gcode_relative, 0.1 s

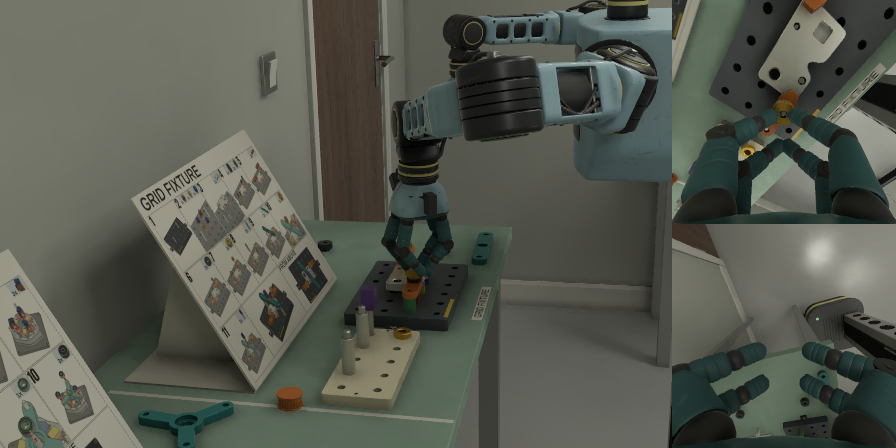R 347 -348 150, 0 1 -100, -97 25 0, 30, tips 19 -23 109, 19 23 109, -19 23 109, -19 -22 109. L 342 217 88, 1 -1 -100, -82 -57 0, 9, tips 20 12 130, 19 -14 130, -19 -5 129, -19 4 129. Base. Camera 89 1582 596, 26 -92 -30, -97 -25 -5

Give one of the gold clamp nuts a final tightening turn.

T2 G91 G1 X2.3 Y0.7 Z-0.1 A-0.1 B0.0 C-7.2 S0.0
T2 M100 (thumb) 0.7 1.0 0.9
T2 M100 (middle) 0.0 -0.7 0.9
T2 M100 (ring) 0.0 0.7 0.9
